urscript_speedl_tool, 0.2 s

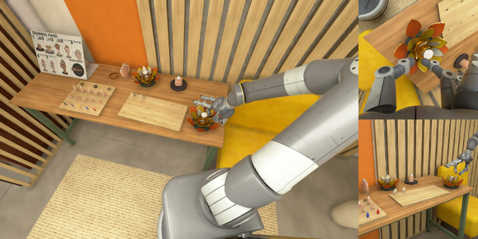R 188 746 531, -26 93 26, -67 -36 65, 15, tips 0 -20 175, 30 124 157, 0 18 178, -30 119 162. Base. Head -10 56. Camera 882, 0 83 56, 100 0 0

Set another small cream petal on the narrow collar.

speedl(in_tool([0.051, 0.125, -0.024, 0.00, -0.12, 0.27]), a=5)
rq_move(229)
set_thumb([0.000, 0.000, 0.000])
set_index([0.000, 0.000, 0.000])
set_middle([0.000, 0.004, 0.005])
set_ring([0.000, 0.005, 0.000])
set_base([0.000, 0.000, 0.00])
set_head([0.00, 0.00])
